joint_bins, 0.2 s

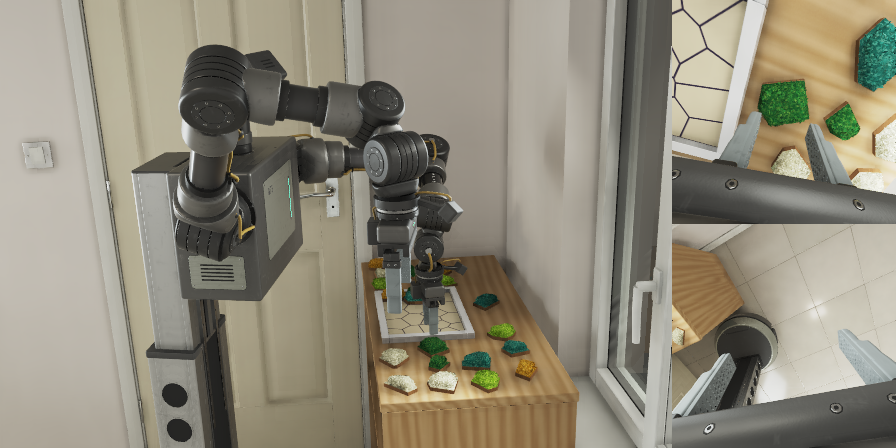R joints -18 143 17 105 -62 45 134, 449 -447 433, 0 0 -100, 0 -100 0, 110. L joints 88 29 -112 115 -70 -12 14, 434 199 73, 0 1 -100, 32 -95 0, 49. Torso joints 762. Base. Camera 600 -1557 895, -21 93 -30, 98 20 -5

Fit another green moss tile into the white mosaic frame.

128 128 128 128 128 128 127 255 128 126 128 127 128 128 126 113 128 128 128 128
